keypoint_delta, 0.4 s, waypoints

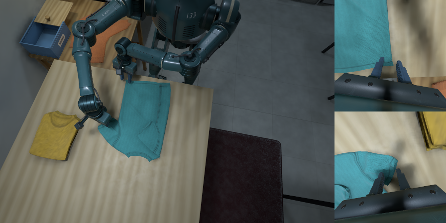R -281 838 235, -4 100 -7, -89 0 45, 34. L -190 839 477, -11 97 -23, -92 0 40, 34. Base. Camera 884, 4 94 33, 100 -4 0

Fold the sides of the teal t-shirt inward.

R496531500502500503504501507 L498527498505502501507502507 B500500500
